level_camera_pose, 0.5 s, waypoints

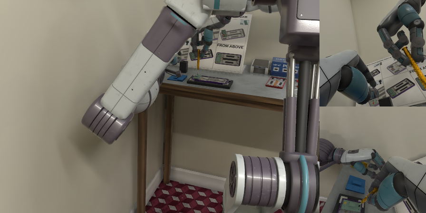R 183 315 1443, -7 100 1, -82 -6 57, 0, tips 21 46 153, 26 69 155, 9 56 79. L 97 348 1526, 44 36 82, 4 91 -42, 0, tips 22 -45 154, 25 -71 155, 9 -54 93. Base. Camera 1254, 1 37 93, 100 -3 0
R546579611493600501418494557000t500500500i500500500m500500500 L524587632544536582504591458000t500500500i500500500m500500500 B500500500

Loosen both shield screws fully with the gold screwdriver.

R546579612494600501419494558000t503519493i502481492m500500501 L524587631544536582504591458001i500500501m500500499
